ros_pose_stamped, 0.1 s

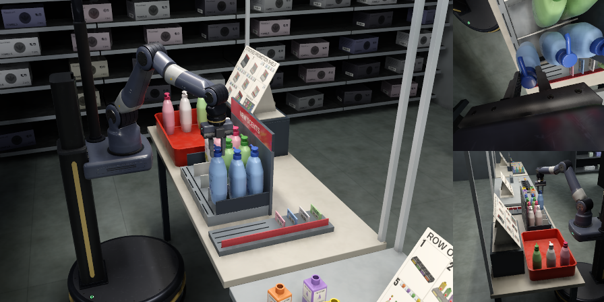R 347 -478 1060, 1 0 -100, 100 0 1, 31. Base. Camera -111 -1963 1799, 29 86 -43, 95 -32 -1
pose: {position: {x: 0.3467, y: -0.4780, z: 1.0601}, orientation: {x: 0.707, y: 0.707, z: 0.003, w: 0.001}}
gripper: {position: 0.0311}
base: {forward: 0.0000, left: 0.0000, turn_left: 0.000}

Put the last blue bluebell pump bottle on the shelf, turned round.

pose: {position: {x: 0.3465, y: -0.4756, z: 1.0634}, orientation: {x: 0.707, y: 0.707, z: 0.003, w: 0.001}}
gripper: {position: 0.0161}
base: {forward: 0.0001, left: 0.0002, turn_left: 0.000}
